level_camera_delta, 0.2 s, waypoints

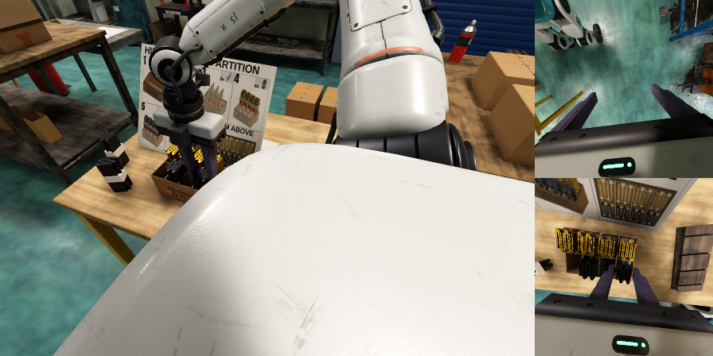R -148 409 400, 0 100 0, 93 0 -38, 43. L -446 157 -409, 0 100 0, -34 0 -94, 128. Base. Head -70 46. Camera 503, 0 72 70, 100 0 0

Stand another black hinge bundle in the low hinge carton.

R500494500 L500500500 B500500500
